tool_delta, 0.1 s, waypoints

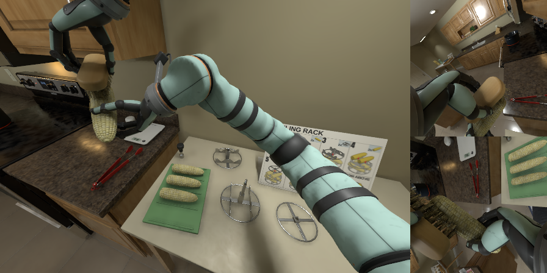R -206 138 242, -96 -9 -28, -16 96 24, 28, tips 13 19 104, 20 60 105, 3 59 105. L -224 55 303, -20 96 20, 94 13 32, 37, tips 13 -13 104, 18 -62 105, 4 -63 105. Base. Camera 1445, 0 60 80, 100 -1 0

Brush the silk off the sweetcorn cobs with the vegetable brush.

R500500500500500500485t506538482i497471488m501486495 L510497501500500501485t503470491i499520493m499509497 B500500500
